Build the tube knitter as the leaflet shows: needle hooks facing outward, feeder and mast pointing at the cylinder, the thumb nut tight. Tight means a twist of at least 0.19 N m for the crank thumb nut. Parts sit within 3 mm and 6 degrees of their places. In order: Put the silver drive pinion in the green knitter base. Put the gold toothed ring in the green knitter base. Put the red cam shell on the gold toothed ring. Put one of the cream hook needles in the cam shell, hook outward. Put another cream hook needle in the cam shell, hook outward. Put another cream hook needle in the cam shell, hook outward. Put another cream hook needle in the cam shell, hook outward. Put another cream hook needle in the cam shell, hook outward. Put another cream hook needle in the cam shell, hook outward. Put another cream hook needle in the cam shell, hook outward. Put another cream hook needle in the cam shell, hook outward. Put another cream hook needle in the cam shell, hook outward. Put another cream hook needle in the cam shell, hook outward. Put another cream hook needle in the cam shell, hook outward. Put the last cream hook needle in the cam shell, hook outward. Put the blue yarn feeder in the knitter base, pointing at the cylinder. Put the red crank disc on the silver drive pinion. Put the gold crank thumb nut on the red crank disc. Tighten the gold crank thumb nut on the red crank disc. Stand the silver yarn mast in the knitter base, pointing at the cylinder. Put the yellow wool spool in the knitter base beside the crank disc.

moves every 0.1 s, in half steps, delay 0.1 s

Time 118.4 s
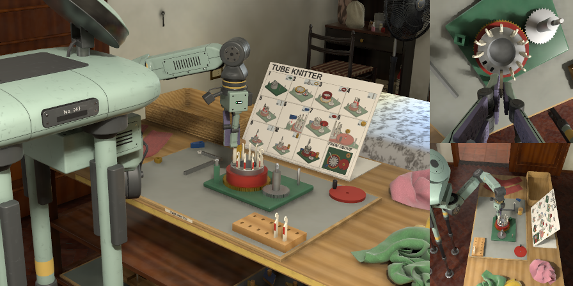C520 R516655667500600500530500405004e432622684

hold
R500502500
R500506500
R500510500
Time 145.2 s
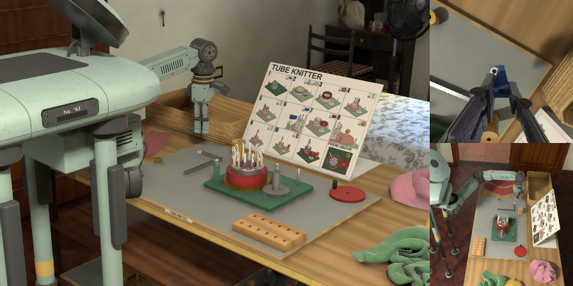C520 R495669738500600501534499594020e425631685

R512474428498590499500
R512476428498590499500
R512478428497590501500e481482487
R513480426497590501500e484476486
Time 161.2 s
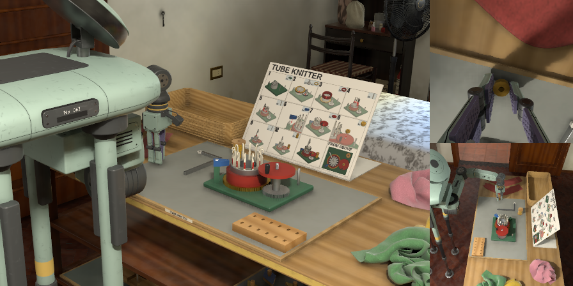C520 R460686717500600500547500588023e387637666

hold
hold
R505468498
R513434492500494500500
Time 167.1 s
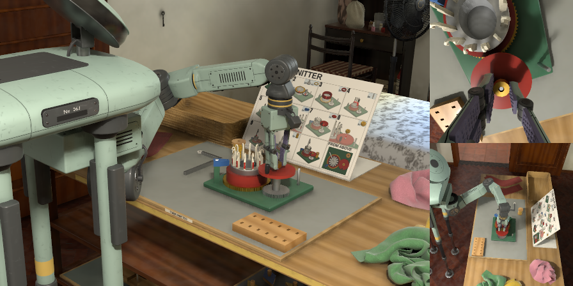C520 R545663653500600500593500536022e464625684

R499500502500622500500e500502500
R499500502502620501500e498496499
R499500502502622501500e502502501
R499500502500620500500e500502500
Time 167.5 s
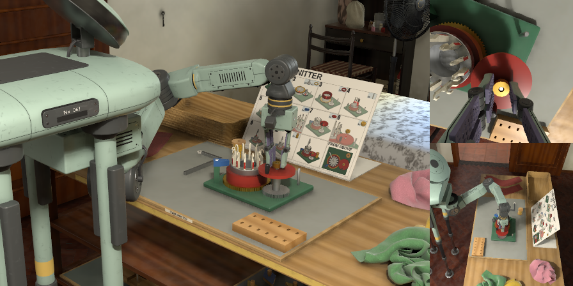C520 R545663653500600500587500450022e464625684

R499500502500622500500e502504501
R499500502500616500500
R499500502500586500500
R500500500500554500515
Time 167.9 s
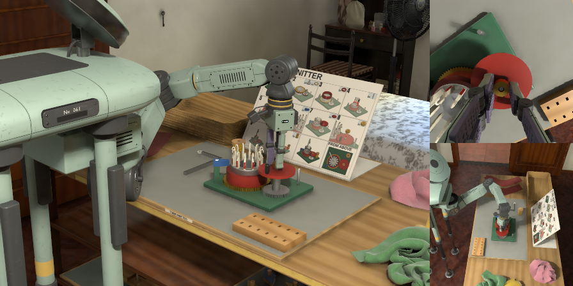C520 R545663653500600500517500401022e464627685

R500500500500526500506
hold
hold
R500502500500492500500
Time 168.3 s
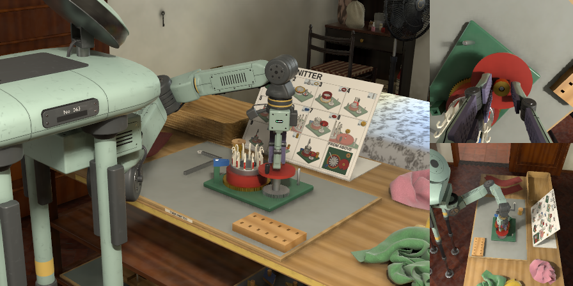C520 R545663653500600500492500400029e465630685

R500502500500452500500
R500500500500408500500
R500498500500386500500e482458490
R500498500500382500500
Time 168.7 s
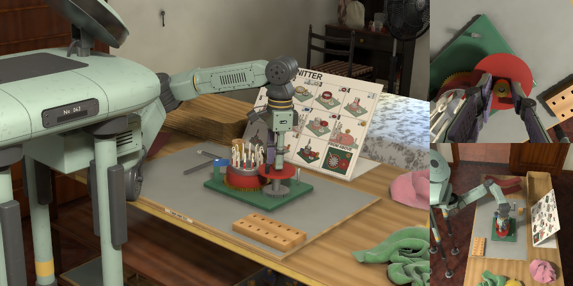C520 R545664653500600500525500403029e464627685

R500500500500384500500
R500500500500384500500
R500500500501384498500e492480493
R500498500501380498500e497494497
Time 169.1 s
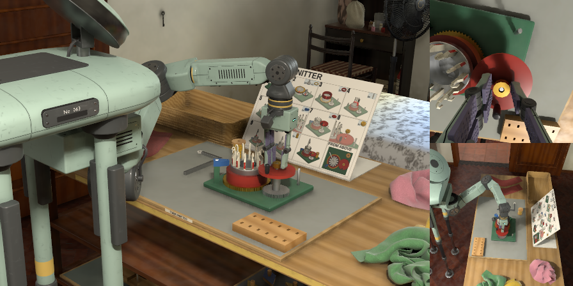C520 R545663653500600500590500456029e461618682

R500500500500382500500e500502500
R500500500500384500500e503506503
R500500500500382500500e500498500
R500500500500384500500e500500500
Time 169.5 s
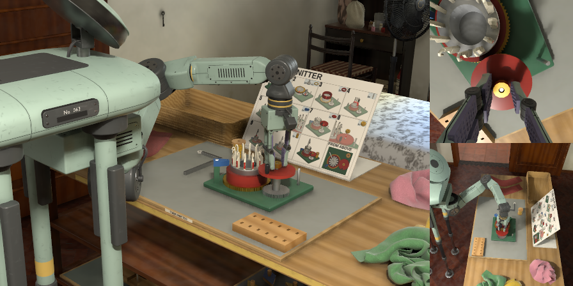C520 R545663653500600500591500541029e461618682

R500500500500382500500e498498499
R500500500500384500500e501506503
R500500500500384500500e496496499
R500500500500384500500e498500499
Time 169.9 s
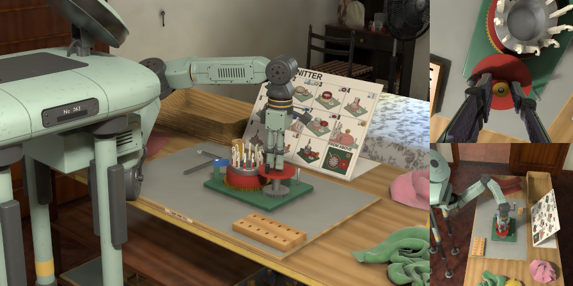C520 R545663654500600500527500596029e461618682

R500500500500382500500e498496499
R500500500500380500500e501504503
R500500500500384500500e501504503
R500500500500384500500e500502500
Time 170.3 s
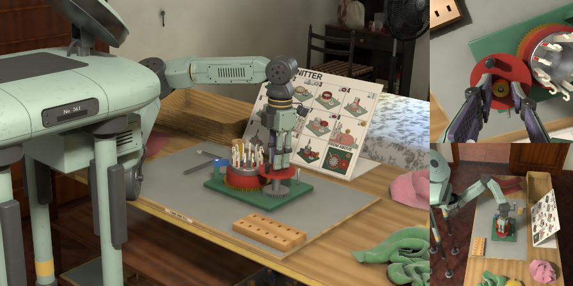C520 R545663654500600500444500583029e461617681

R500500500500382500500e501498498
R500500500500380500500e499496497
R500500500500382500500e504504501
R500500500500390500500e500500500
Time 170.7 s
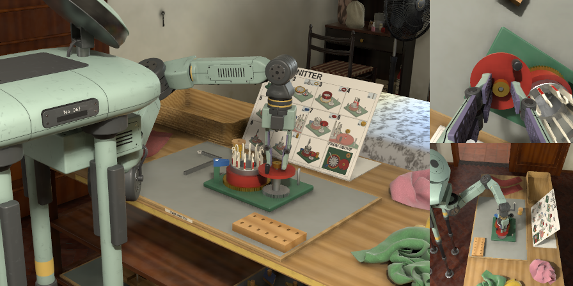C520 R545663653500600500401500510029e461617681

R500500500500414500500
R500500500500446500472
R500500500500474500500
hold
